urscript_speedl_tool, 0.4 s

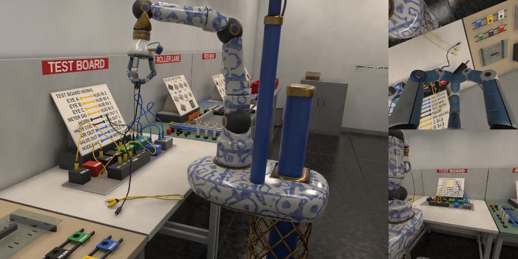R -187 149 1187, -3 99 -15, -93 -9 -35, 1, tips 0 -8 133, 6 4 128, -6 8 134. Base. Camera 597, 1 25 97, 100 -5 0

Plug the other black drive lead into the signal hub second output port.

speedl(in_tool([-0.122, -0.104, -0.060, 0.12, -0.18, -0.08]), a=5)
rq_move(255)
set_thumb([0.000, 0.004, -0.001])
set_index([0.000, 0.000, 0.000])
set_middle([0.000, 0.000, 0.000])
set_base([0.000, 0.000, 0.000])
